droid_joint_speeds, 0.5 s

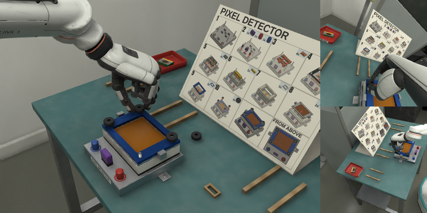R joints -8 -7 115 -49 57 49, 575 -10 96, 1 1 -100, 78 -62 0, 8, tips 21 47 176, 22 89 178, 9 64 90, -14 60 80, -31 59 72. Torso joints 355. Base. Camera 68 -517 611, 61 52 -59, 64 -77 -2

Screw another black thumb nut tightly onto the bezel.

[-0.19, 0.38, -0.41, -0.47, 1.05, 0.81, 1.00, 0.000, 0.000, 0.000, 0.000, 0.000, 0.000, 0.000, 0.000, 0.000, 0.000, 0.000, 0.000, 0.000, 0.000, 0.000, 0.000, 0.000, 0.000, 0.000]
